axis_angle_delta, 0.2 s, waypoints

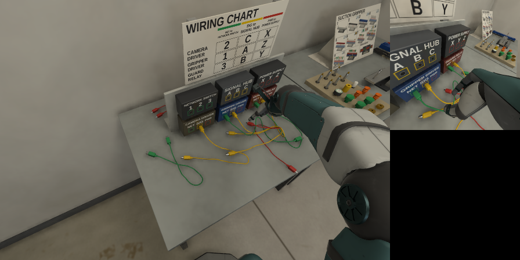R 411 566 138, -33 32 -89, 93 28 -24, 16, tips 15 25 124, 15 68 126, 6 44 74. Base. Head 63 53. Camera -26 240 692, 28 54 -80, 89 -45 0

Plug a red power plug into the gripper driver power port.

position: 2.8 1.8 -1.8; rotation: 0.07 0.43 -0.90 3.5; gripper: 1.5; thumb: 0.0 0.1 0.0; index: 0.0 0.0 0.0; middle: 0.0 0.0 0.0
base: 0.0 0.0 0.0
